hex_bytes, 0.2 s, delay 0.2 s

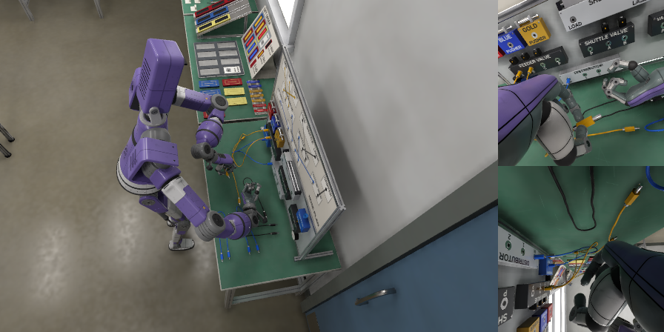R 160 1430 780, 37 -39 84, -43 73 53, 6, tips 18 32 106, 18 62 107, 6 44 74, -10 41 66. L 7 1394 801, 9 98 -19, -89 0 -46, 1, tips 18 -35 106, 20 -56 108, 6 -45 62, -10 -43 56. Base. Camera 1576, 7 85 52, 100 -8 0

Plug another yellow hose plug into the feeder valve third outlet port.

800800800800800800EE68008008008008008008008008008008008008047F87FD8157E57EBFFF7F88478297F87C0828800800800800800800800800800
